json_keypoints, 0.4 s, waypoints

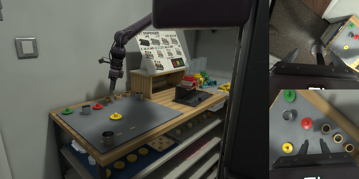R 484 -388 111, 21 6 -98, 27 -96 0, 40. L 520 202 458, 0 0 -100, 0 -100 0, 110. Base. Camera 27 487 411, 33 -90 -30, -94 -34 -1
{"right": {"points": [459.5, -395.6, 228.6, 476.4, -359.5, 111.5, 492.5, -417.1, 111.3]}, "left": {"points": [519.8, 201.5, 577.8, 519.7, 136.6, 457.8, 519.7, 266.6, 457.9]}, "base": [0.0, 0.0, 0.000]}

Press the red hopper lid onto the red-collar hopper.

{"right": {"points": [524.3, -351.4, 191.7, 533.0, -310.6, 75.3, 565.3, -360.9, 75.4]}, "left": {"points": [519.9, 202.3, 577.8, 519.8, 137.3, 457.8, 519.8, 267.3, 457.8]}, "base": [0.1, 0.0, 0.000]}
